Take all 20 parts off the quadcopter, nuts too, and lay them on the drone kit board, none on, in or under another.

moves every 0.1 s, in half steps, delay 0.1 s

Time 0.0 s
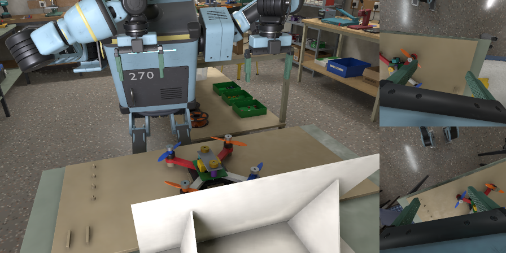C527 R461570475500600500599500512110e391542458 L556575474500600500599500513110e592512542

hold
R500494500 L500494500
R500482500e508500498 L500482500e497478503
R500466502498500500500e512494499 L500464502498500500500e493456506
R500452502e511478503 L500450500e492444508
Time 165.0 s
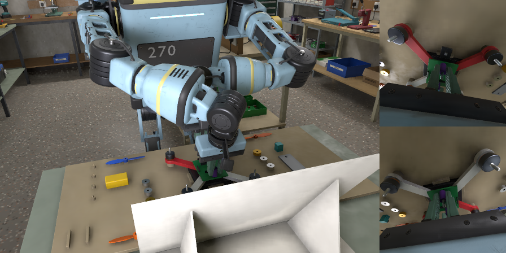C527 R513617416490594533404500471014e452546431 L507616435507597475596500528015e576566474

R500490500 L500490500
R502476500 L500476500e502484493
R500458498 L502460500e503474489
R500450498 L501452498
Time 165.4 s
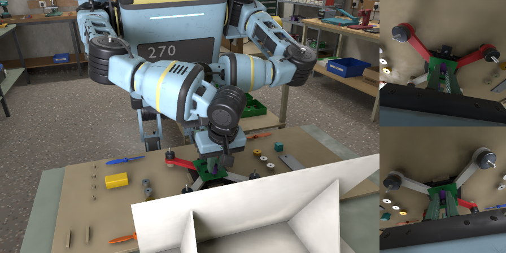C527 R513612416490594533404500471014e450543430 L507611435507597475596500528015e577562472

R498458500 L500458498
R498472500 L500470500
R500486500 L500486500
hold
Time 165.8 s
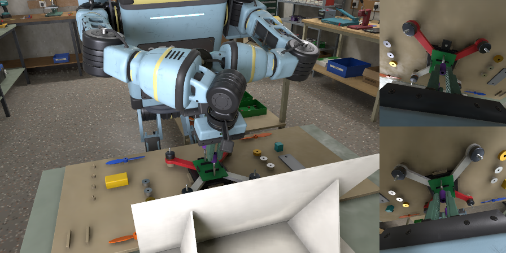C527 R512605416490594533404500471014e449539429 L507605434507597475596500528015e577560471

hold
R482500494 L520500505
R458498488 L542500510
R423496483 L572502517
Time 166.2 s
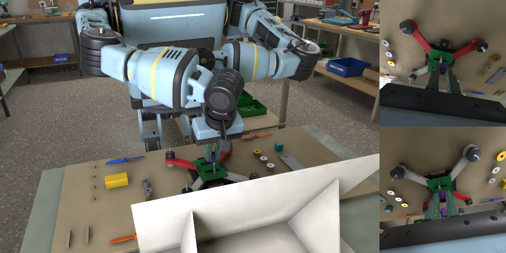C527 R508605415490594533404500471014e445539428 L512605436507597475596500528015e581560473

R395498486 L600504518e588490552
R382502499e379484486 L616506503e593484563
R379504521 L619508482e582482563
R387506541502502500500 L611508457e560482551
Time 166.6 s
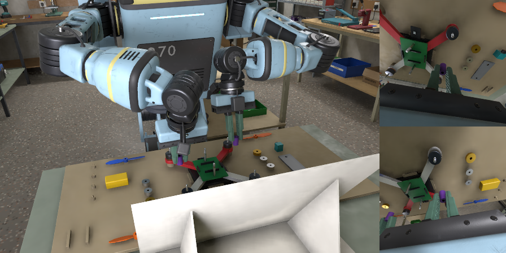C527 R484605415490594532404500471014e419536425 L535606436507597475596500528015e600557486

R397512557 L598510440e537484532
R414532557 L584532439
R431556547 L568556452
R461572526 L541572475
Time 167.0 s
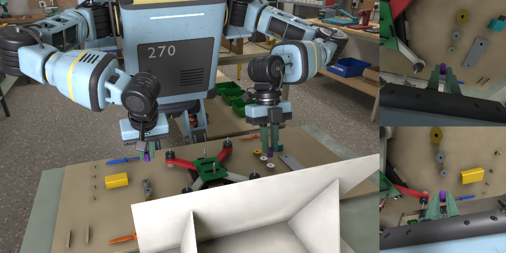C527 R464612426491594533404500472014e399538428 L554613424507597476596500528015e605556492

R487570507 L515572494
R500552500 L500554502
R502532500 L497530503
R502514500 L497512503
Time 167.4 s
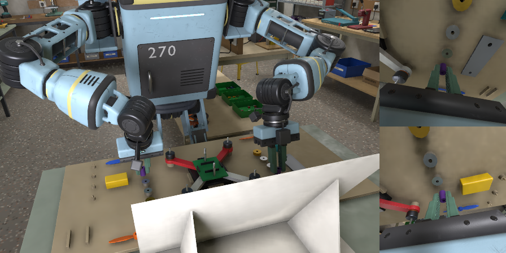C527 R463624427491594534404500472014e399544429 L556624423507597475596500528015e604561493

hold
hold
L500500500500500500500
hold
hold
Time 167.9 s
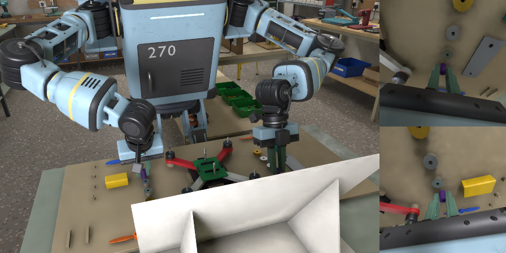C527 R463624427491594533404500472014e400544429 L556624423507596474596500528015e604562494

hold
R500500500500500500514 L500500500500500500514
hold
hold
hold
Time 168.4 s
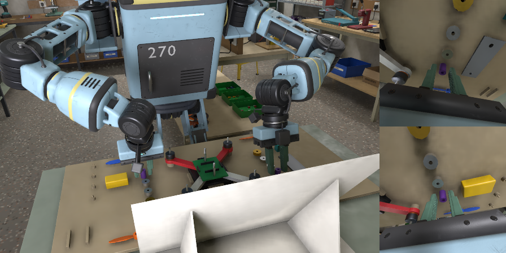C527 R463624427491594533404500472028e400544429 L556624423507596474596500528029e604562494

hold
R500486500 L498488500
R500466502 L496470499502500500500
R509438502498500500500 L499438504502504501500
R519416501496500499540 L504410517504512501504
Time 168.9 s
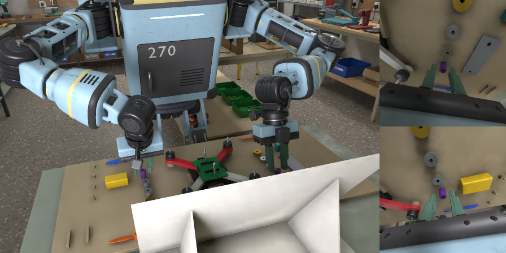C527 R463619427491594533404500472028e399540429 L556619423507597475596500528029e605559493

R553424499489500497540 L512418553513536501500
R590454496482500494540 L513448592521562501500
R614480493478500493533e588482481 L516474611527576499500e545464555
R620494494476500494500 L517486615528580497500e538468550
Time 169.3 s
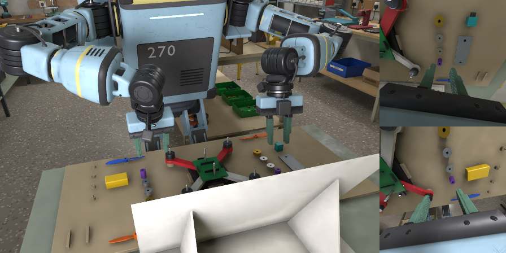C527 R478606426494597523404500472074e410534426 L558604438500599484600499494033e614550502

R622498493473500492500 L512494594523566494500
R620502492475500492500 L508496564515544494500
R595500492480500493500 L505496534510524498500
R562502499486500495500
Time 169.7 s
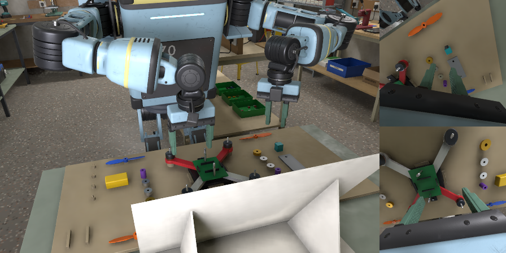C527 R504605425499600505404500472086e431533425 L560602455500600498589499454033e618547508

R529500501
R508500500498500499500
hold
hold
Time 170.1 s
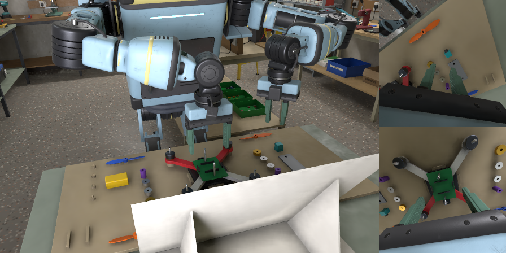C527 R509605425500600500404500472086e434533426 L560602456500600500588500452033e618547507

R500516500
R500534502
R502554501
R504564499
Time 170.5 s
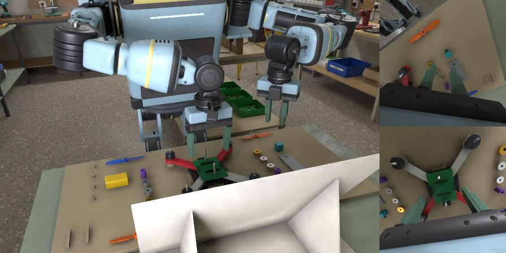C527 R510610425500600500404500472086e435537426 L560602456500600500588500452033e618547507

R502554500
R500536500
R500518500
hold
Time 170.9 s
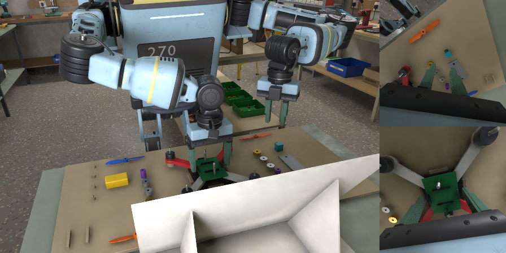C527 R510621425500600501404500472086e436542427 L560602456500600500588500452033e618547507

hold
R500498500500500500474
hold
hold
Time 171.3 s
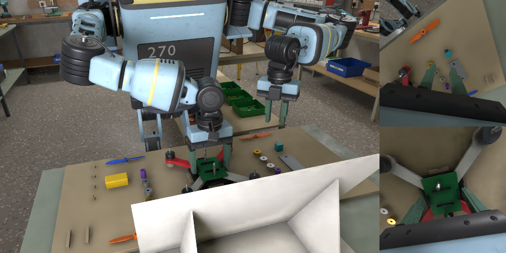C527 R510621425500600500404500472071e436542427 L560602456500600500588500452033e618547507

hold
R502498500
R502490500
R500476502
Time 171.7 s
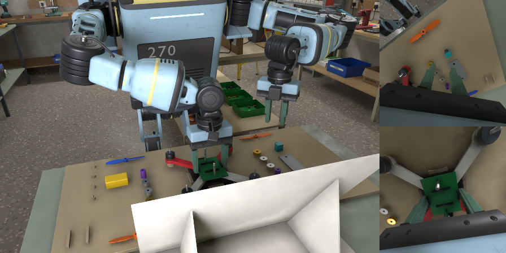C527 R510620425500600501404500472070e436542427 L560602456500600500588500452033e618547507

R502458501
R504446501e499464496
R504450499
R502462500 L500500502
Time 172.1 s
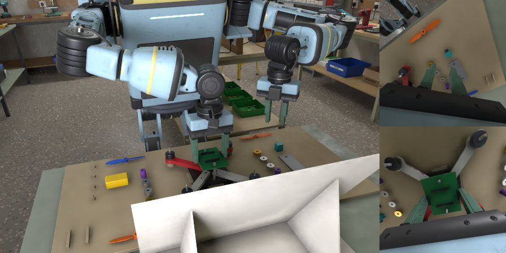C527 R510610425500600500404500472070e436536426 L560602456500600500588500452033e618547507

R502480500
R500494498
hold
hold
R484502496
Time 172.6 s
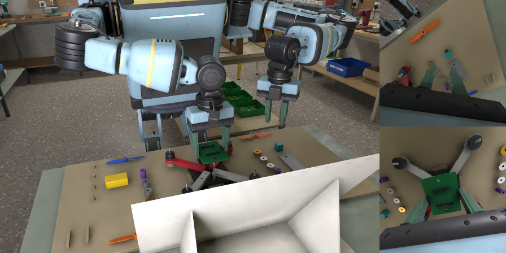C527 R510607425500600500404500472070e435534426 L560602456500600500588500452033e618547508

R464504487
R433504472
R408504462
R393502455
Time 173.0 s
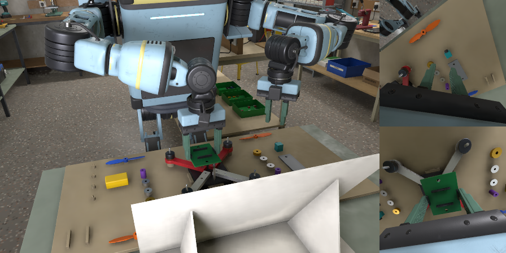C527 R500608421500600500404500472070e422534425 L560602456500600500588500452033e618547508

R390498456
R388496459e401486515
R386498459e404486521
R386504459e409494525
